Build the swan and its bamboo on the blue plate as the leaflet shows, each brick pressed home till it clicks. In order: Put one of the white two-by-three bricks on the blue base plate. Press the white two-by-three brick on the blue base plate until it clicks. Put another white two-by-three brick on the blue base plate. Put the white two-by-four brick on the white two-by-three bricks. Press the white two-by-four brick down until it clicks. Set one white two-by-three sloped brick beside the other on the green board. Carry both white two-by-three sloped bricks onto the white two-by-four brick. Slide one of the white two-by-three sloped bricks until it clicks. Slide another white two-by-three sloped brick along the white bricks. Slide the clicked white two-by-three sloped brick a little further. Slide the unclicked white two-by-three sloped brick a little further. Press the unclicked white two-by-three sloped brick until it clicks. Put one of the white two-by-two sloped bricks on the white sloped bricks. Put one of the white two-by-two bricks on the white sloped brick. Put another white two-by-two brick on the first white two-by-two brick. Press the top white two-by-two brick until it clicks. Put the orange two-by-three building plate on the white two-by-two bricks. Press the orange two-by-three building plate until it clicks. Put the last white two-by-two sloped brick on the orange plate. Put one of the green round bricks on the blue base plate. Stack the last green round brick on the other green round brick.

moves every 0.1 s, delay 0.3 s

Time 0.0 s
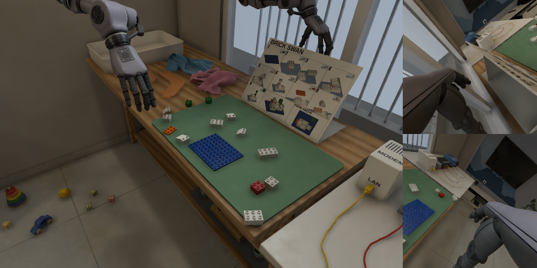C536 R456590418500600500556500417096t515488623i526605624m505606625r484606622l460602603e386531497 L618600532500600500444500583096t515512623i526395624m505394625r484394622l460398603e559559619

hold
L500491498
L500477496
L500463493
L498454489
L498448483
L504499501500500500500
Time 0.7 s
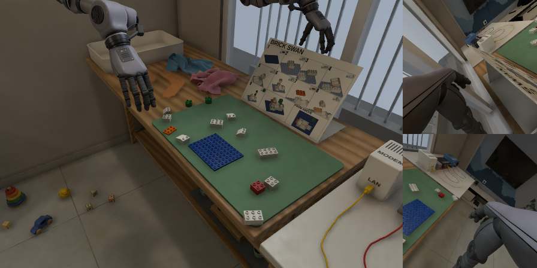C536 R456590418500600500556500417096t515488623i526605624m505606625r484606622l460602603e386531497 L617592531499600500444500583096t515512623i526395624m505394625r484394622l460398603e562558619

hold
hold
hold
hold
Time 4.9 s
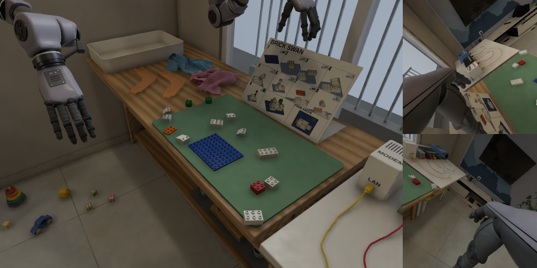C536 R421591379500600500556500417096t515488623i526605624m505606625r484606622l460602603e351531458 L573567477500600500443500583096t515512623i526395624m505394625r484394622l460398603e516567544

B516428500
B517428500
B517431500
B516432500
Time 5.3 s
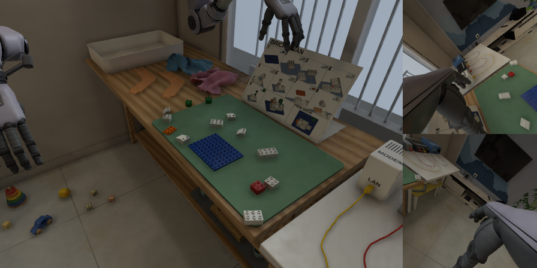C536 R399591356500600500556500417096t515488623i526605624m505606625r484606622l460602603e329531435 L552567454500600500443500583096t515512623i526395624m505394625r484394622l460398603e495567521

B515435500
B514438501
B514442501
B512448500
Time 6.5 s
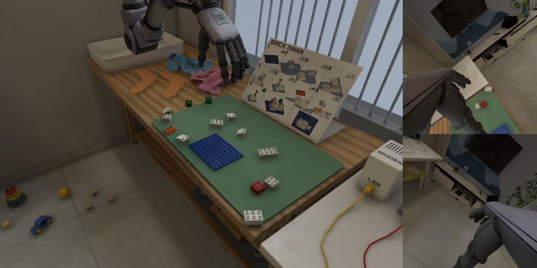C536 R354590306500600500556500417096t515488623i526605624m505606625r484606622l460602603e284530385 L506567404500600500443500582096t515512623i526395624m505394625r484394622l460398603e449567471

B500501505
B500501512
B500500520
B500499526
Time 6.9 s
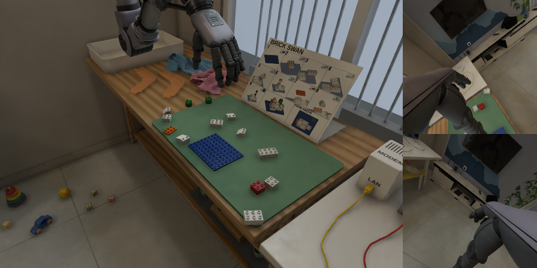C536 R353591305500600500557500418096t515488623i526605624m505606625r484606622l460602603e283530383 L505567403500600500443500582096t515512623i526395624m505394625r484394622l460398603e448567470

B500499533
B500500539
B500500545
B500500551
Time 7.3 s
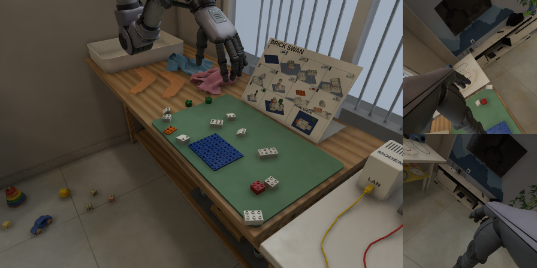C536 R364591302500600500563500422096t515488623i526605624m505606625r484606622l460602603e288531375 L508567412500600500437500578096t515512623i526395624m505394625r484394622l460398603e446567474

B500500556
B500500562
B500500567
B500500571
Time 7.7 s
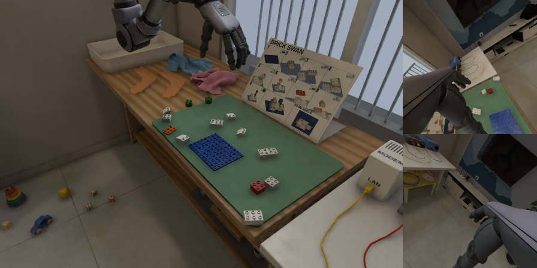C536 R386591300500600500574500432096t515488623i526605624m505606625r484606622l460602603e300531361 L512567430500600500426500567096t515512623i526395624m505394625r484394622l460398603e442567483

B500500574
B500500577
B500500581
B500500583
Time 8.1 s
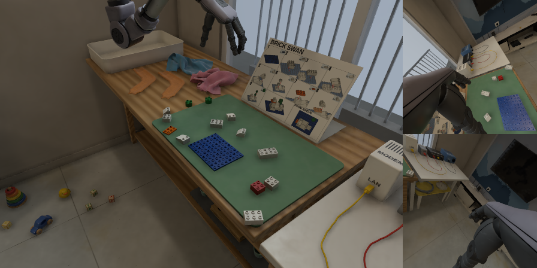C536 R417591303500600500586500449096t515488623i526605624m505606625r484606622l460602603e320531345 L513567456500600500414500551096t515512623i526395624m505394625r484394622l460398603e433567493

B500500584
B500500586
B500500586
B500500585
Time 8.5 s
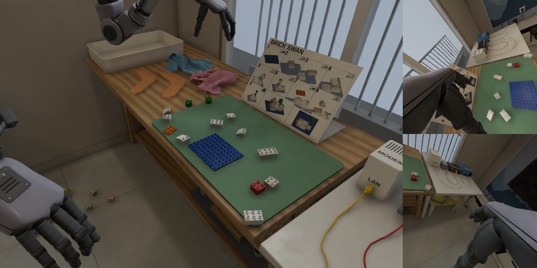C536 R452591314500600500596500472096t515488623i526605624m505606625r484606622l460602603e348531331 L508567486500600500404500528096t515512623i526395624m505394625r484394622l460398603e421567503

B500500584
B500500584
B500500582
B500500580
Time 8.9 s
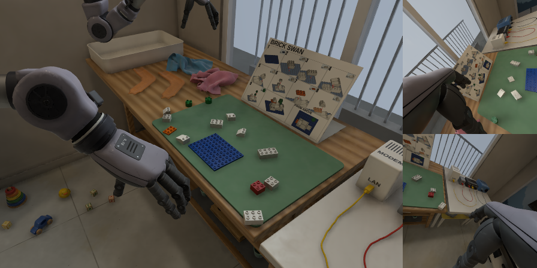C536 R484591335500600500600500497096t515488623i526605624m505606625r484606622l460602603e379531325 L494567515500600500400500503096t515512623i526395624m505394625r484394622l460398603e406567509

B500500576
B500500573
B500500569
B500500566
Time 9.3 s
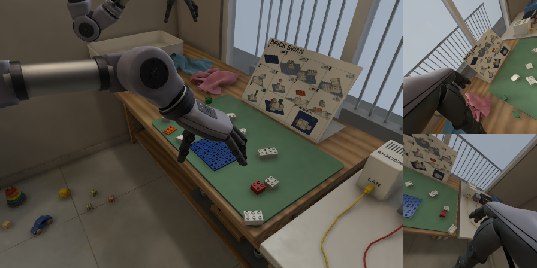C536 R508591361500600500598500521096t515488623i526605624m505606625r484606622l460602603e409531326 L475567539500600500402500478096t515512623i526395624m505394625r484394622l460398603e391567512

B500500559
B500500555
B500500550
B500500543
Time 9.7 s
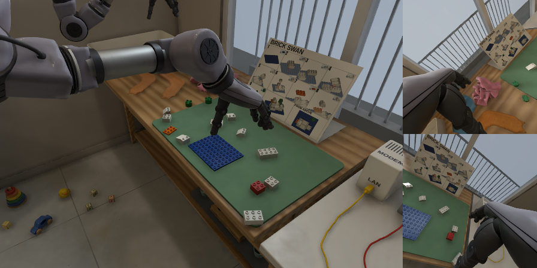C536 R523591386500600500592500540096t515488623i526605624m505606625r484606622l460602603e433531332 L456567554500600500408500460096t515512623i526395624m505394625r484394622l460398603e379567511

B500500537
B500500531
B500500524
B500500517
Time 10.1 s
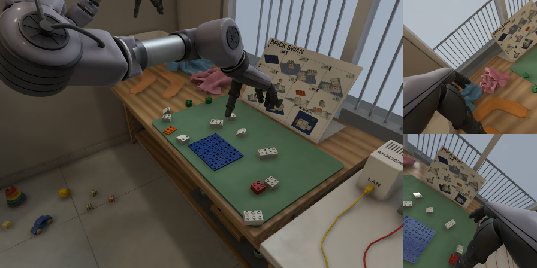C536 R530591405500600500585500552096t515488623i526605624m505606625r484606622l460602603e448531339 L441567562500600500415500448096t515512623i526395624m505394625r484394622l460398603e370567509

B500500510
hold
hold
hold
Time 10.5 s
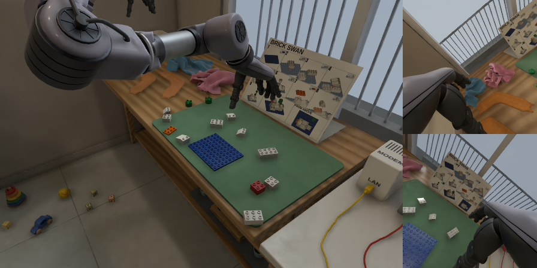C536 R532590413500600500582500557096t515488623i526605624m505606625r484606622l460602603e454531343 L434567565500600500418500443096t515512623i526395624m505394625r484394622l460398603e367567508

R500502500 L500502500
R500508500e500508500 L500508500e500508500
R500516500e501516500 L500516500e500517500
R500523500e499524501 L500524500e499522499
R500526500e497528504 L500526500e497522498
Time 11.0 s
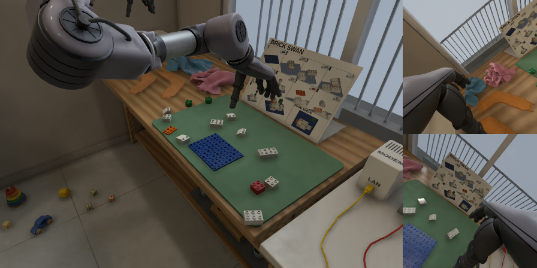C536 R533591413500600500582500557096t515488623i526605624m505606625r484606622l460602603e454532343 L434567565500600500418500443096t515512623i526395624m505394625r484394622l460398603e367568508

R500525500e497527503 L499525500e497522498
R500520500e500521501 L500520500e499520500
R500519500e500519500 L501519500e500520501
R500519500e501519499 L500519500e501520501
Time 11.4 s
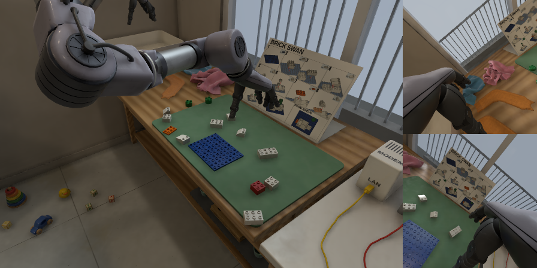C536 R532601413500600500582500557096t515488623i526605624m505606625r484606622l460602603e453543344 L434578565500600500418500443096t515512623i526395624m505394625r484394622l460398603e366577507

R500521500e500522500 L499521500e500522500
R500520500e501521500 L500520500e500521500
R500516500e503515497 L500516500e502520502
R500508500e505506495 L500508500e504514503
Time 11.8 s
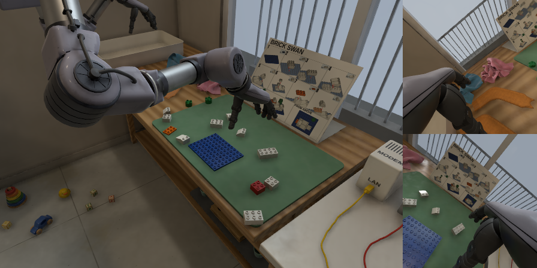C536 R532610413500600500582500557096t515488623i526605624m505606625r484606622l460602603e453552344 L434586565500600500418500443096t515512623i526395624m505394625r484394622l460398603e366586507

hold
hold
hold
L500501500
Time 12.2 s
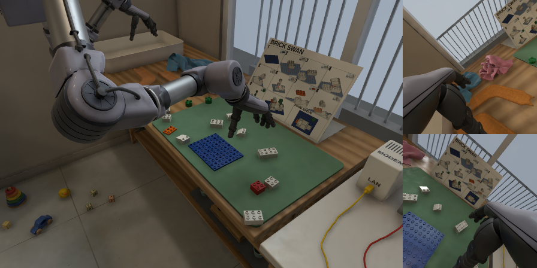C536 R533615413500600500582500557096t515488623i526605624m505606625r484606622l460602603e454555342 L434592565500600500418500443096t515512623i526395624m505394625r484394622l460398603e367592508

hold
hold
Rr501487501l501497502
Rr503461494l505476506
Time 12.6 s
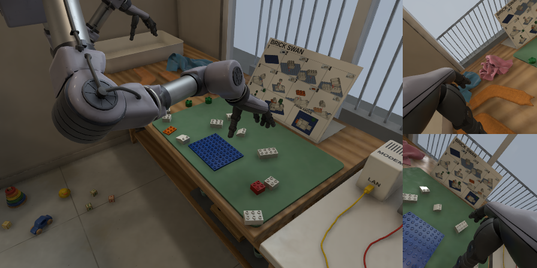C536 R533615413500600500582500557096t515488623i526605624m505606625r484606622l460602603e454555343 L434592565500600500418500443096t515512623i526395624m505394625r484394622l460398603e367592508

Rr505439468l512445493
Rr504448450l512440464
Rr501474452l507462452
Rl502488466
Rl500500487
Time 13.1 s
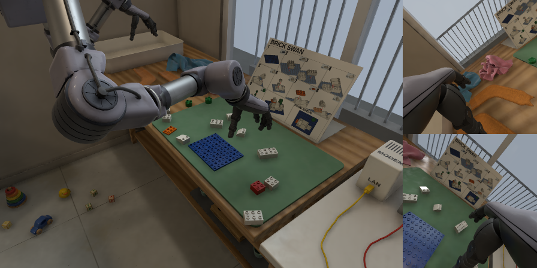C536 R532615413500600500582500557096t515488623i526605624m505606625r488553605l469561605e454555343 L434592565500600500418500443096t515512623i526395624m505394625r484394622l460398603e367592508

Rt500501500i500499500m500499500l500501495
R498501506500498500500t500504501i500496501m500496500r500500499
R496501515500495500500t500507501i499493501m500492500
R493502526500491500500t500509501i499491501m500490500
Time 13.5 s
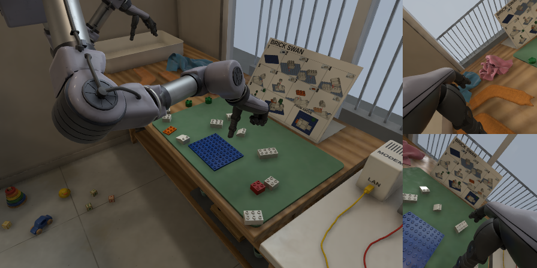C536 R532615413500600500582500557096t515488623i526605624m505606625r489540567l473536562e454555343 L434592565500600500418500443096t515512623i526395624m505394625r484394622l460398603e367592508

R491503535500487500500t500510501i499490500m500489500
R489505541500485500500t500511500i499490500m500489500
R488507545500483500500t500511500i499490500m500490500
R487510548500482500500t500508500i500497500m500496500r500500499
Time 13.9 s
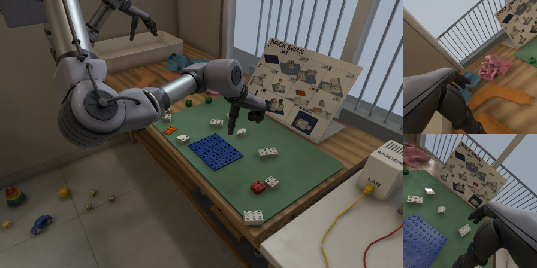C536 R530616421500600500576500565085t515496624i525596626m505597625r489540566l473538559e451568353 L434592565500600500418500443096t515512623i526395624m505394625r484394622l460398603e367592508

R487512546500482500500t500501500i500501500r500501500
R487515544500482500500t500501500i500499500m500498500r500500501
R486517542500482500500t500508500i500496500m500495500r500500499
R486519540500484500500t500499500i500501500m500499500r500499500
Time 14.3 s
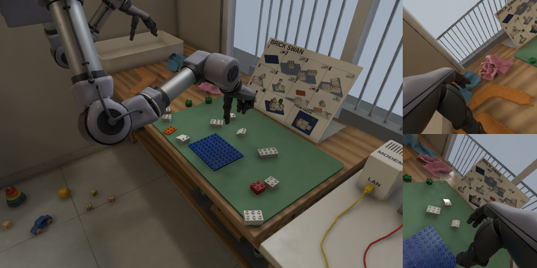C536 R525620440500600500558500582064t515508625i524587626m505587625r489540566l473538559e446584378 L434592565500600500418500443096t515512623i526395624m505394625r484394622l460398603e368592508

R486524539500486500500t499500500i500499500m500499500
R487527536500488500500t500497500m500501500r500500501
R488528530500490500500
R490525523500492500500
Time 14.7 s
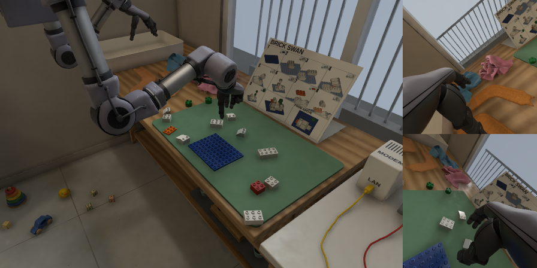C536 R520628458500600500536500593060t515510625i524587626m505585625r489540566l473538559e442591400 L434592565500600500418500443096t515512623i526395624m505394625r484394622l460398603e367592508

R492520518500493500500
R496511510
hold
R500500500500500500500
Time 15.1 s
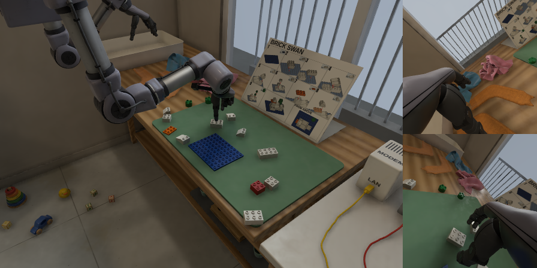C536 R515639471500600500522500598061t515509625i524585626m505585625r489540566l473538559e440591412 L434592565500600500418500443096t515512623i526395624m505394625r484394622l460398603e367592508

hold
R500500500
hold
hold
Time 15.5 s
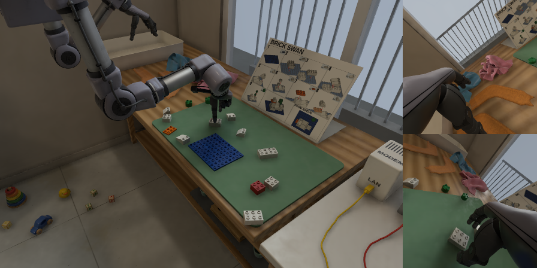C536 R514641472500600500520500598061t515509625i524585626m505585625r489540566l473538559e440591413 L434592565500600500418500443096t515512623i526395624m505394625r484394622l460398603e367592508

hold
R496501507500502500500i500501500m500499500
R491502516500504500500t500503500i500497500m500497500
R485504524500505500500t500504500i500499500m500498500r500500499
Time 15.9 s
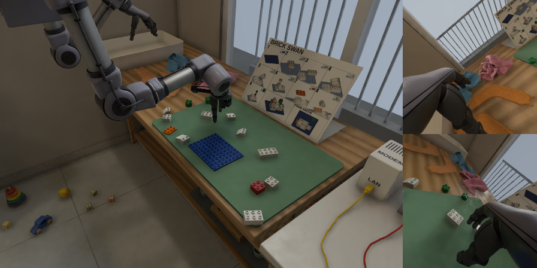C536 R514641472500600500520500598061t515509625i524585626m505585625r489540566l473538559e440591413 L434592565500600500418500443096t515512623i526395624m505394625r484394622l460398603e367592508

R483505528500506500500t501516499i499493500m500492499r500500497l500500498
R484504526500505500500t500501500i500499500m500499500r500500499l500500501
R488502520500504499500t500506499i500496499m500497499l500501500
R493501511t499493500i500501500m500503501r500500502l500500501
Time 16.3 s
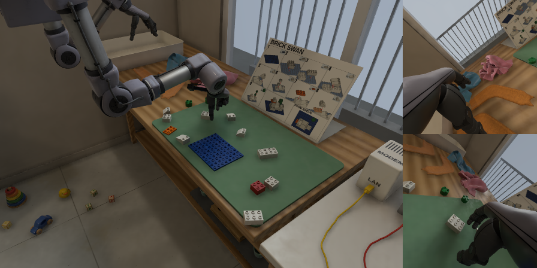C536 R510642480500600500525500597057t515511625i524584626m505583625r489540566l473538559e433591423 L434592565500600500418500443096t515512623i526395624m505394625r484394622l460398603e367592508

Rm500502500
hold
Rt500498500
hold
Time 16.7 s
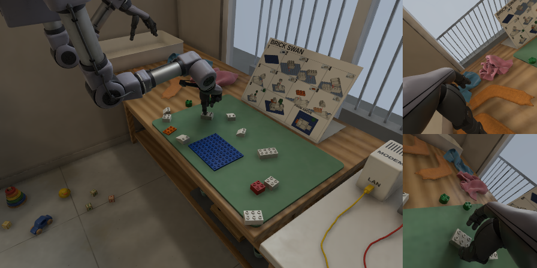C536 R505643487500600500530500595050t515515624i524581625m505580625r489540566l473538559e429590428 L434592565500600500418500443096t515512623i526395624m505394625r484394622l460398603e367592508

hold
R500502500
R501504500
R501505500
R501506500
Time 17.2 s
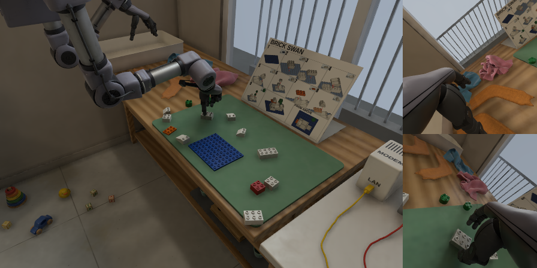C536 R505643487500600500530500595055t515512624i524582626m505582625r489540566l473538560e429590428 L434592565500600500418500443096t515512623i526395624m505394625r484394622l460398603e367592508

R500506501
R500506501
R500506500
R500506500500500501500
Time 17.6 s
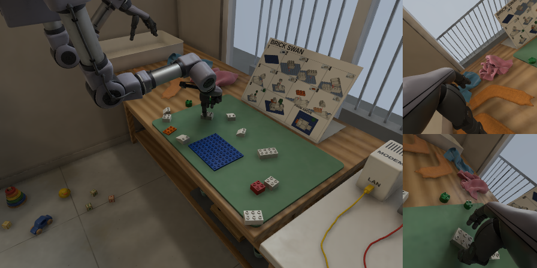C536 R506645487500600500530500595055t515512624i524582626m505582625r489540566l473538560e429590428 L434592565500600500418500443096t515512623i526395624m505394625r484394622l460398603e367592508

R501506500
R501505500
R500506500
R499506500
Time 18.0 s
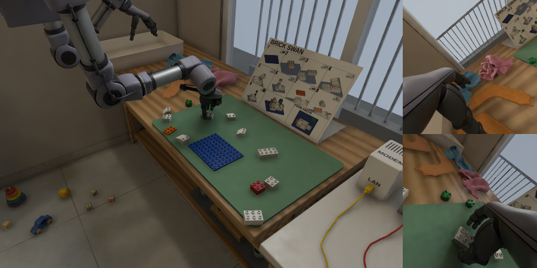C536 R506648487499600500530500595055t515512624i524582626m505582625r489540566l473538560e430590428 L434592565500600500418500443096t515512623i526395624m505394625r484394622l460398603e367592508

R500504500
hold
hold
Rt500501500
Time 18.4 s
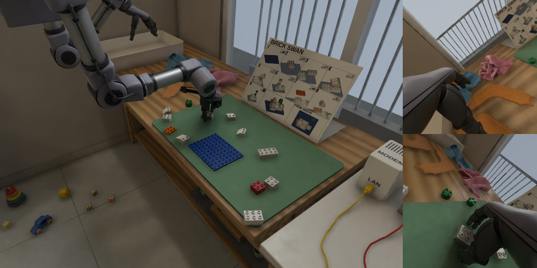C536 R506650487499600500530500595055t515512624i524582626m505582625r489540566l473538560e431590428 L434592565500600500418500443096t515512623i526395624m505394625r484394622l460398603e367592508

Rt500505500i500496499m500496500
Ri500495499m500495500
Rt500505500i500495500
Rt500504500i500495500m500495500
Rt500504500m500496500
Rt500504500i500495500m500496500
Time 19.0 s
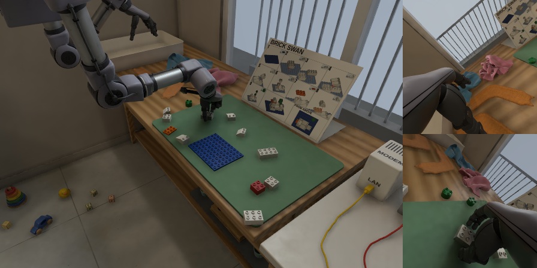C536 R506650487499600500530500595047t515516624i523578625m505578625r489540566l473538560e431590428 L434592565500600500418500443096t515512623i526395624m505394625r484394622l460398603e367592508

Rt500504500i500496500m500496500
Rt500504500i500496500m500496500
Rt500504500i500496500m500496500
Rt500504500i500496500m500496500
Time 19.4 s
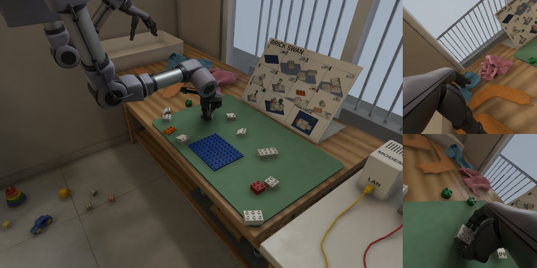C536 R506650487499600500530500595037t515520624i523573625m505573625r489540566l473538560e431590428 L434592565500600500418500443096t515512623i526395624m505394625r484394622l460398603e367592508

Rt500504500i500496500m500496500
Rt500499500i500501500m500496500
Rt501512497i500495499m500495498r500500499l500500499
Rt503529490i499487496m500488495r500500497l500500498
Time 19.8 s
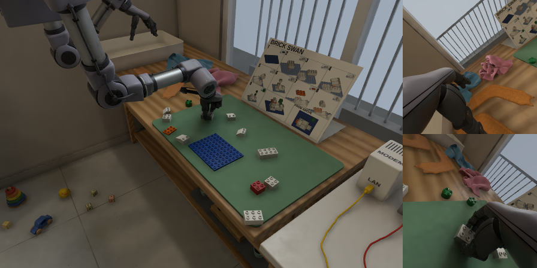C536 R506650487499600500530500595029t515524625i522568625m505568625r489540566l473538560e431590428 L434592565500600500418500443096t515512623i526395624m505394625r484394622l460398603e367592508

Rt505543480i498479493m500481491l500500497
Rt505543480i498478492m500480491r500500497
Ri498477492m500479491r500500497l500500498
R500494499500501500500m500478490l500500498
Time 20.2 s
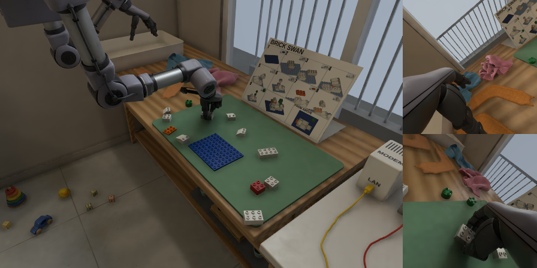C536 R506650487499600500530500595025t515527624i522568625m505567625r489540564l473538558e431590428 L434592565500600500418500443096t515512623i526395624m505394625r484394622l460398603e367592508

R500487498500502500500t506542480r500500497l500500498
R500482496500503499500t507542479r500500497l500500498
R501481492500504499500
R501485486500508500500m500479490r500501497l500501498
